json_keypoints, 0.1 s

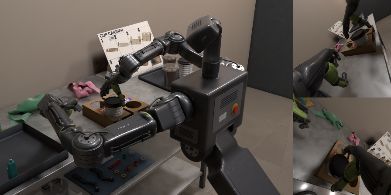R 433 127 125, 0 0 -100, 100 -5 0, 96, tips 15 -23 117, 21 116 117, 4 117 119, -13 118 115, -29 114 95. L 460 325 111, 20 -31 -93, -50 79 -37, 30, tips 16 -16 107, 16 -78 108, 6 -43 74, -10 -40 66, -21 -39 60. Base. Camera -650 1088 842, 61 -66 -44, -74 -67 0
{"right": {"points": [432.8, 127.4, 245.5, 374.7, 130.0, 125.5, 490.6, 124.3, 125.4], "thumb": [15.2, -22.9, 117.2], "index": [21.0, 116.2, 117.5], "middle": [3.5, 116.9, 118.9], "ring": [-12.9, 117.7, 115.4], "little": [-28.5, 114.4, 94.8]}, "left": {"points": [435.6, 362.0, 222.5, 447.3, 344.2, 101.8, 472.1, 305.0, 120.4], "thumb": [16.3, -15.7, 107.0], "index": [15.9, -78.0, 107.7], "middle": [6.4, -43.4, 74.2], "ring": [-9.9, -40.3, 66.1], "little": [-21.2, -39.1, 59.7]}, "base": [0.0, 0.0, 0.000]}

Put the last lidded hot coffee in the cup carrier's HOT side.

{"right": {"points": [435.2, 110.1, 274.6, 377.0, 113.6, 154.7, 492.8, 105.8, 154.5], "thumb": [14.9, -23.3, 117.0], "index": [20.9, 116.2, 117.5], "middle": [3.6, 117.5, 118.6], "ring": [-12.9, 117.9, 115.3], "little": [-28.1, 114.1, 95.2]}, "left": {"points": [435.3, 362.0, 222.7, 447.1, 344.2, 102.0, 471.9, 304.9, 120.6], "thumb": [16.6, -16.1, 106.1], "index": [15.9, -78.0, 107.6], "middle": [6.4, -43.5, 74.6], "ring": [-9.9, -40.2, 66.5], "little": [-21.3, -39.0, 59.0]}, "base": [0.0, -0.1, 0.000]}
